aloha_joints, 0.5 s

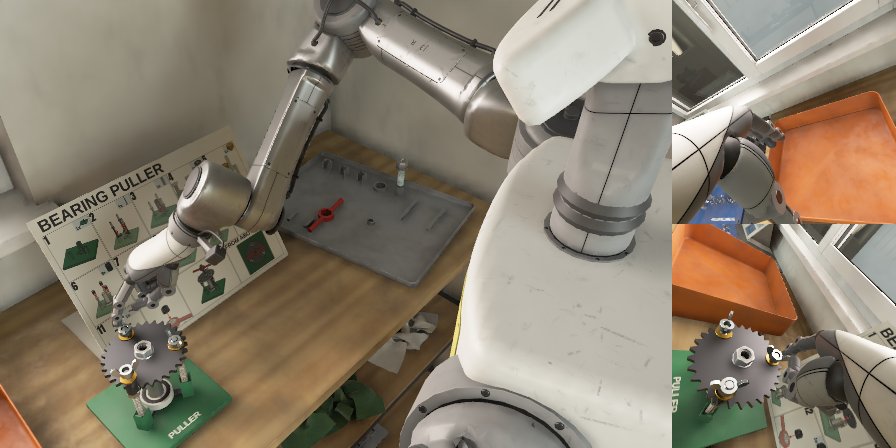R joints 92 50 -117 117 28 -36 91, 608 -59 156, 0 0 -100, 82 57 0, 0, tips 27 86 102, 33 120 130, 5 43 70, -11 41 63. L joints 35 63 -12 127 54 -100 51, 596 375 341, 0 0 -100, -99 -11 0, 104, tips 9 10 133, 25 -112 135, 6 -113 135, -11 -113 131. Torso joints 780. Base. Camera 88 408 854, 33 -70 -63, -91 -42 0
[0.607, 1.094, -0.209, 2.215, 0.937, -1.741, 0.898, 1.00, 0.009, 0.010, 0.133, 0.025, -0.112, 0.135, 0.006, -0.113, 0.135, -0.011, -0.113, 0.131, 1.609, 0.874, -2.041, 2.042, 0.490, -0.624, 1.590, 0.00, 0.027, 0.086, 0.102, 0.033, 0.120, 0.130, 0.005, 0.043, 0.070, -0.011, 0.041, 0.063, 0.780, 0.000, 0.000, 0.000]

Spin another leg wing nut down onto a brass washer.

[0.606, 1.095, -0.209, 2.212, 0.938, -1.740, 0.896, 1.00, 0.009, 0.010, 0.133, 0.025, -0.112, 0.135, 0.006, -0.113, 0.135, -0.011, -0.113, 0.131, 1.597, 0.871, -2.038, 2.142, 0.423, -0.724, 1.668, 0.00, 0.028, 0.086, 0.102, 0.031, 0.118, 0.131, 0.005, 0.043, 0.069, -0.011, 0.041, 0.063, 0.780, 0.000, 0.000, 0.000]
